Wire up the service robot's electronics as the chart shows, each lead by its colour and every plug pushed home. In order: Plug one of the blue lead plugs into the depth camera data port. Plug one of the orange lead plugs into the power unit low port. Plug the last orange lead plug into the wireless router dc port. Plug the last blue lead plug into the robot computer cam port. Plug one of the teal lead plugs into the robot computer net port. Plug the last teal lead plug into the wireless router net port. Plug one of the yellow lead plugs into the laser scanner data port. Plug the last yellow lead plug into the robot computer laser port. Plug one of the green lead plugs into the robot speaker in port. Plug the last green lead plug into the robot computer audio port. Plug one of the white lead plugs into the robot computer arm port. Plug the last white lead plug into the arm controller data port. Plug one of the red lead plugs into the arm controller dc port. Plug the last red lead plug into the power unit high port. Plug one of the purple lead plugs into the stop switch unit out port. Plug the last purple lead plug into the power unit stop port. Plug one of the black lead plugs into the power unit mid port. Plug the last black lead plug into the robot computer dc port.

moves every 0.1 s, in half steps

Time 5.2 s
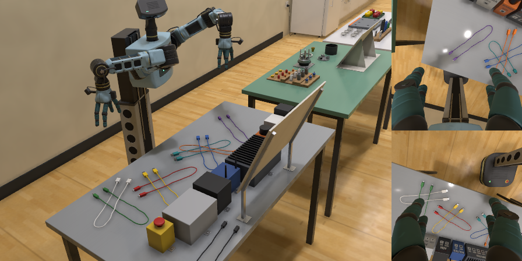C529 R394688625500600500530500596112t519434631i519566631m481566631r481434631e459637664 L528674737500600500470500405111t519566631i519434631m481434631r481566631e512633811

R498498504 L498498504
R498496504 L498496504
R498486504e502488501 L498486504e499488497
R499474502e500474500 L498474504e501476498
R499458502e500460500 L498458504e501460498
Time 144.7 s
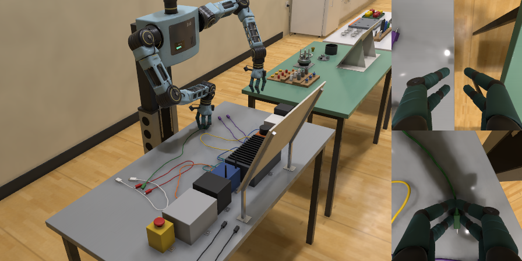C529 R494756716484598493461500592000t519491627i519505625m481512630r481488630e457684660 L575730772500600500560500580024t519520631i519480631m481479631r481521631e552618818

R498500499t500482505i500522506m500509501r500491501
Rt500488503i500516504m500509501r500491501
R498490499t500497501i500506502m500508501r500493501
R496466498501500498500t500501500i500501501m500506501r500495501
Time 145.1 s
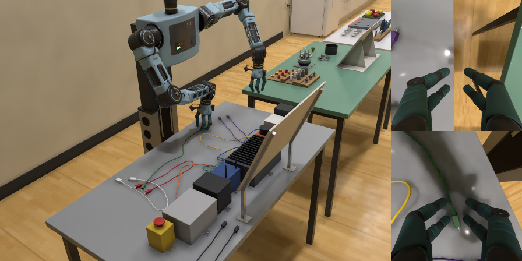C529 R494755716484598493461500592032t519476631i519524631m481521631r481479631e457684660 L575730772500600500560500580024t519520631i519480631m481479631r481521631e552618818

R496442498504500491500t500502500i500499500m500502500r500499500
R493428497509500478500t500502500i500498500m500499500r500502500
R488432497513500468500t500502500i500498500m500497500
R490454497510500474500i500498500
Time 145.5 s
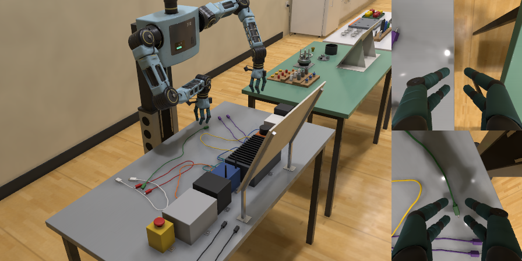C529 R493745716496600498461500592028t519478631i519522631m481521631r481480631e454684654 L575730772500600500560500580024t519520631i519480631m481479631r481521631e552618818

R492476498t500502500
Ri500499500
Ri500499500
Ri500499500
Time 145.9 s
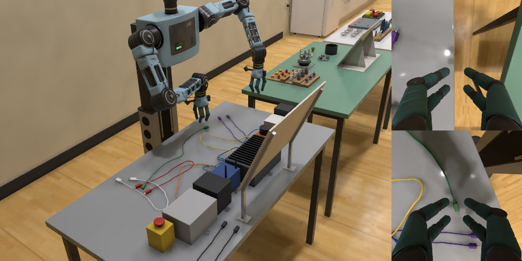C529 R493743716500600500461500592025t519480631i519521631m481519631r481480631e452683651 L575730772500600500560500580024t519520631i519480631m481479631r481521631e552618818

Rt500501500i500499500
Ri500499500
hold
hold
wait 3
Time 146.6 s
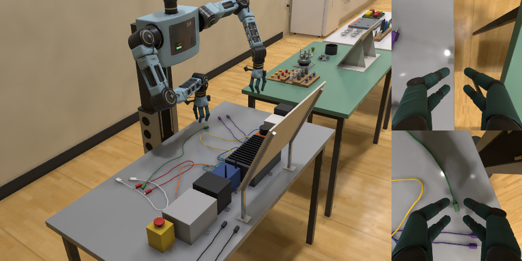C529 R493743716500600500461500592023t519481631i519520631m481519631r481480631e452683651 L575730772500600500560500580024t519520631i519480631m481479631r481521631e552618818

R496498498
hold
hold
hold
R486498473500508500500t500499500i500501500m500501500r500499500 L476502484500490500500t500499500i500501500m500501500r500499500
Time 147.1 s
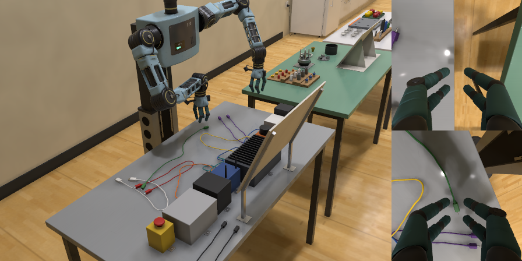C529 R493743715500600500461500592023t519481631i519520631m481519631r481480631e452683651 L575730772500600500560500580024t519520631i519480631m481479631r481521631e552618818

R474494443500516500500 L451506468500480500500
R459490405500526500500 L420510446500468500500
R450486378500532500500 L399512429501458498500e433632543
R442486361500536500500 L384514418501452498500e418658532
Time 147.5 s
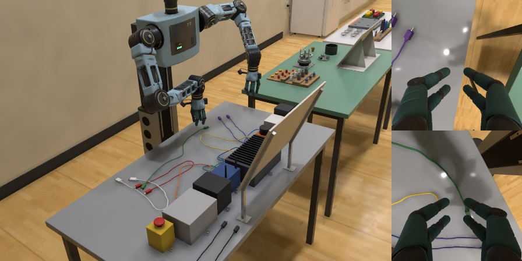C529 R488741703500600500472500596025t519480631i519521631m481520631r481479631e443681641 L565732765499600500547500588022t519519631i519481631m481480631r481520631e546630822

R440484353500540500500 L381516412499448497500e416662508
R439484351500540500500 L378516408499446497500
R440484349498540499500 L376516407498446499500
R439484351497540501500 L376516407498446499500
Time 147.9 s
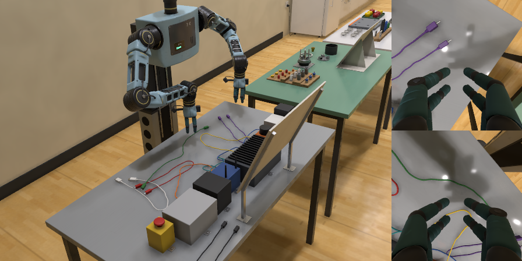C529 R478739679500600501494499600025t519480631i519521631m481520631r481479631e424669626 L545735751500600501518499598022t519519631i519481631m481480631r481520631e533656822

R439484351497540501500 L375516409498448499500
R439482351499540502500 L374516411498448499500
R439482351500540500500 L374516411500448500500
R440482352500540500500 L373518413500446500500
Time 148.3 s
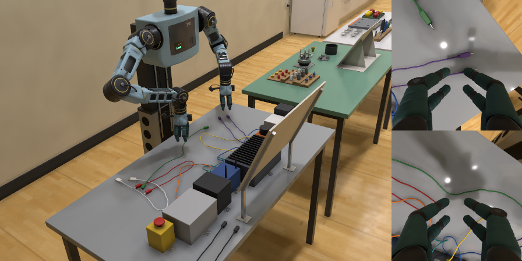C529 R468736654500600501517499598025t519480631i519521631m481520631r481479631e408651618 L524738736500600500488500599022t519519631i519481631m481480631r481520631e519675812

R440482352498540499500 L376518412500446500500
R440482352498540499500 L377516414498448499500
R440482353498542499500 L382514417498450499500
R441482354500540500500 L399512429498458499500
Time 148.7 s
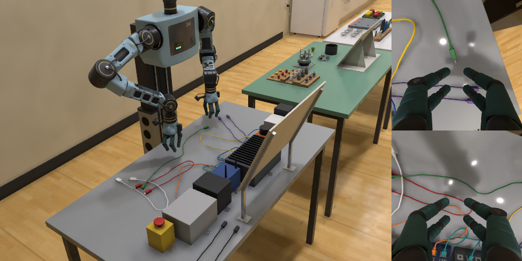C529 R458734629500600501540499592025t519480631i519521631m481520631r481479631e397634617 L504742721500600501459499591022t519519631i519481631m481480631r481520631e503686797

R443482360499540502500 L420508444497466501500
R452484379497534501500 L451506468
R464486405497526501500
R479490443498516499500
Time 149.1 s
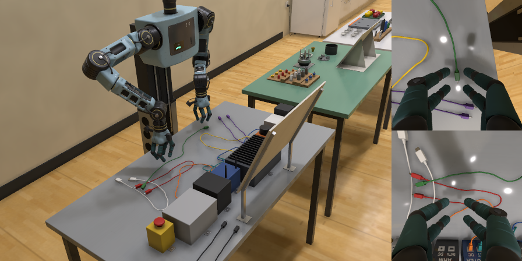C529 R450731608500600501557500582025t519480631i519521631m481520631r481479631e393626619 L494743714500600500446500584022t519519631i519481631m481480631r481520631e495688790

R489494472
L499500502500500500500
hold
hold
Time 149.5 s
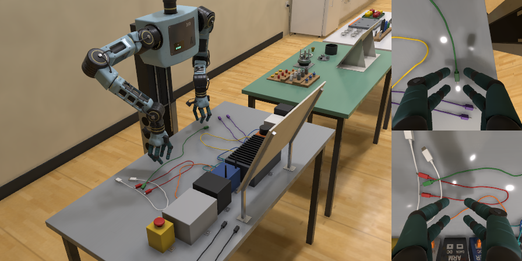C529 R449731604500600500560500580025t519480631i519521631m481520631r481479631e393625619 L494743714500600500446500584022t519519631i519481631m481480631r481520631e494688790

hold
hold
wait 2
R502498505 L501500503
L502502505
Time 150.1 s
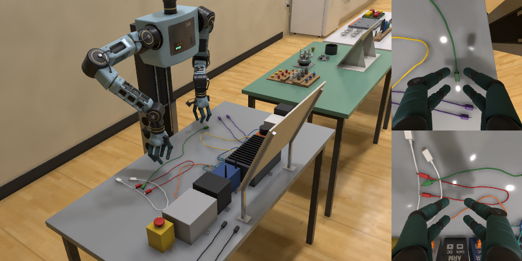C529 R449731604500600500560500580025t519480631i519521631m481520631r481479631e393625619 L494743714500600500446500584022t519519631i519481631m481480631r481520631e494688790

R502498505
hold
L501500503
hold
hold
